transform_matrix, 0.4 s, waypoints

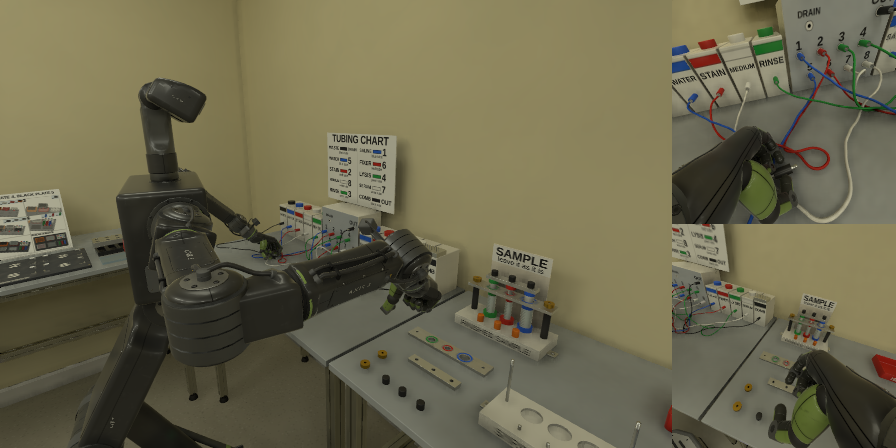R 426 -373 1069, -11 42 -90, 97 26 0, 17, tips 17 24 107, 17 69 107, 6 43 74, -10 40 66, -21 39 60. L 395 535 848, 18 -40 -90, -91 -42 0, 8, tips 18 -30 106, 18 -64 108, 6 -43 74, -10 -40 66, -21 -39 60. Base. Camera 42 -936 1445, 39 88 -28, 91 -41 -1
right matrix: -0.235 0.966 -0.110 0.426 0.868 0.260 0.423 -0.373 0.437 0.004 -0.899 1.069; gripper: 0.017; thumb: 0.017 0.024 0.107; index: 0.017 0.069 0.107; middle: 0.006 0.043 0.074; ring: -0.010 0.040 0.066; little: -0.021 0.039 0.060
left matrix: 0.381 -0.906 0.184 0.395 -0.815 -0.423 -0.396 0.535 0.437 0.001 -0.899 0.848; gripper: 0.008; thumb: 0.018 -0.030 0.106; index: 0.018 -0.064 0.108; middle: 0.006 -0.043 0.074; ring: -0.010 -0.040 0.066; little: -0.021 -0.039 0.060
base: 0.000 0.000 0.000

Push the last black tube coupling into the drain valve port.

right matrix: -0.235 0.966 -0.110 0.426 0.868 0.260 0.423 -0.373 0.437 0.004 -0.900 1.069; index: 0.016 0.069 0.107; middle: 0.006 0.044 0.073; little: -0.021 0.039 0.059
left matrix: 0.381 -0.906 0.184 0.393 -0.815 -0.423 -0.396 0.539 0.437 0.001 -0.900 0.848; thumb: 0.018 -0.031 0.106; index: 0.017 -0.064 0.108; middle: 0.007 -0.043 0.074
